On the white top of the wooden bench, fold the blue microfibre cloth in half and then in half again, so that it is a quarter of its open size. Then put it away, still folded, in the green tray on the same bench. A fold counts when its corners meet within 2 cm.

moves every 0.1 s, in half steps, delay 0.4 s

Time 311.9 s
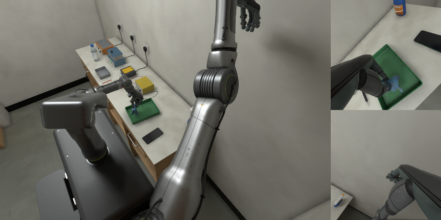C548 R565590430500600500583500556114t518487647i525624648m505625649r485625645l467623622e535595353 L434776503462591484415459465000t518456648i519437650m507448587r488452577l475453569e368704450

L549520514502502496500
L546522516505502491500
L543524513506500485500
L541526513511500477500
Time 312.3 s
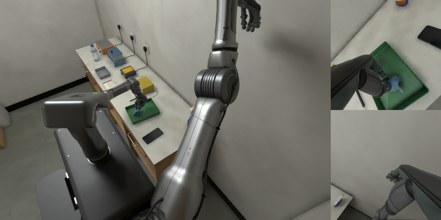C548 R566590430500600500583500556114t518487647i525624648m505625649r485625645l467623622e535595353 L440781506457588482418453466000t518456648i519437650m507448587r488452577l475453569e380712451

L537528511512500469500
L533526510515500464500
L527522507515500462500
L518514504514500471500
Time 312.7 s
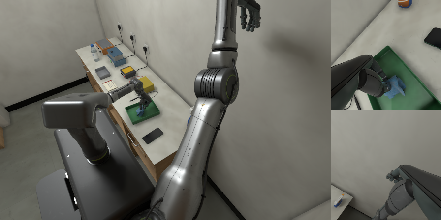C548 R566590430500600500583500556114t518487647i525624648m505625649r485625645l467623622e535595353 L448786509463592485415460465000t518456648i519437650m507448587r488452577l475453569e386715451

L508508501508500483500
hold
hold
hold
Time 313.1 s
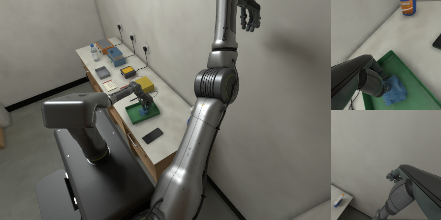C548 R565590430500600500583500556114t518487647i525624648m505625649r485625645l467623622e535595353 L454790511480598492409479463000t518456648i519437650m507448587r488452577l475453569e383717448

hold
L502496498502500496500t501500500i500499500l500500501
L506494499503500492500t500508500i499490501m500500501r500500501
L510492501503500490500t500516500i498479501m500500502l500500501
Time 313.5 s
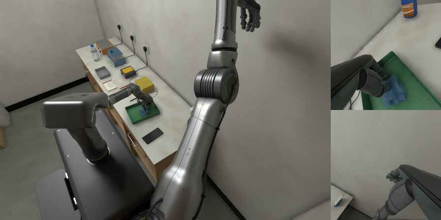C548 R566590430500600500583500556114t518487647i525624648m505625649r485625645l467623622e535595353 L454791511483598494409482463000t518456648i519437650m507448587r488452577l475453569e382717447

L512488501503500490500t500518499i499479500r500500501l500500501
L512480501503500490500t500513500i499486499
L510470501505500491500t500506500
L506452501506500487500
L500432498506500485500
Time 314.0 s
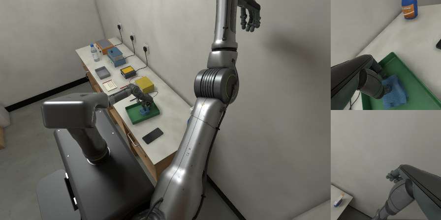C548 R565590430500600500583500556114t518487647i525624648m505625649r485625645l467623622e535595353 L455790512486599495408485463007t518463648i519427651m507448588r488452578l475453570e381717447

L489410493506500485500
L479392489506500485500
L466380484506500483500
L460380479507500479500
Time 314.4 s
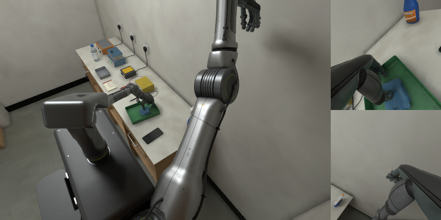C548 R566590430500600500583500556114t518487647i525624648m505625649r485625645l467623622e535595353 L457786513493600497408492463027t518476648i518414650m507448589r488452578l475453571e377714447

L466412482506500483500
hold
L493480493
hold
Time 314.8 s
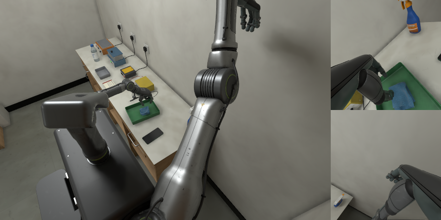C548 R565590430500600500583500556114t518487647i525624648m505625649r485625645l467623622e535595353 L454769512501600502407502462027t518476648i518413650m507448589r488452578l475453571e362700449

hold
hold
L477504503501502490500
L455512508504504480500
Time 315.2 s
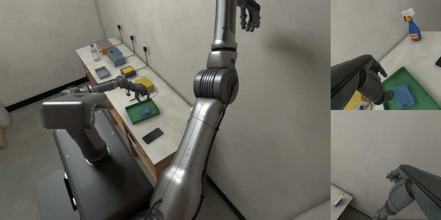C548 R565590430500600500583500556114t518487647i525624648m505625649r485625645l467623622e535595353 L451761510508600504408508463027t518476648i518413650m507448589r488452578l475453571e357694450

L435518516507506475500
L433520520509506473500
L437520522509506473500
L441520523509504475500
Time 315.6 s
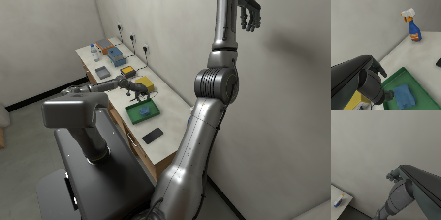C548 R566590430500600500583500556114t518487647i525624648m505625649r485625645l467623622e535595353 L451761510509600504408509463027t518476648i518413650m507448589r488452578l475453571e356693450

L443520521509504475500
L441520521509504475500
L437520520509504473500
L435520522510506471500
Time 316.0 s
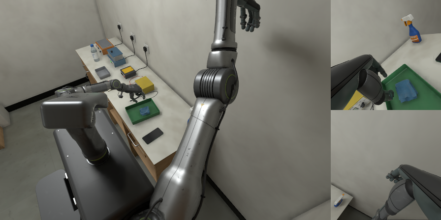C548 R565590430500600500583500556114t518487647i525624648m505625649r485625645l467623622e535595353 L441765514524597507409526467027t518476648i518413650m507448589r488452578l475453571e349691445

L430522525510506469500
L428524527510506467500
L432524526510506469500
L443518519509506475500
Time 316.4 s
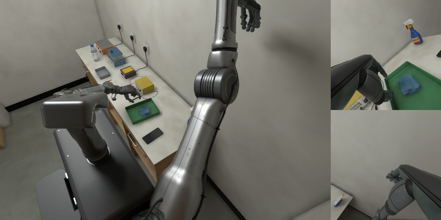C548 R566590430500600500583500556114t518487647i525624648m505625649r485625645l467623622e535595353 L432768518538592511413539471027t518476648i518413650m507448589r488452578l475453571e348695442

L456514515508504481500
L465512510506504485500
L467510510506504485500
L467510510504504486500
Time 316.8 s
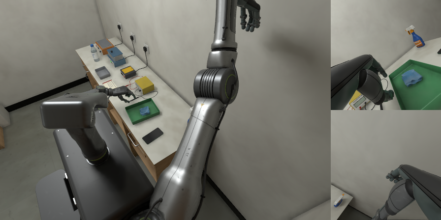C548 R565590430500600500583500556114t518487647i525624648m505625649r485625645l467623622e535595353 L421772523553584514420555476027t518476648i518413650m507448589r488452578l475453571e354702442

L473508505503502488500
L484504500501502492500
hold
hold
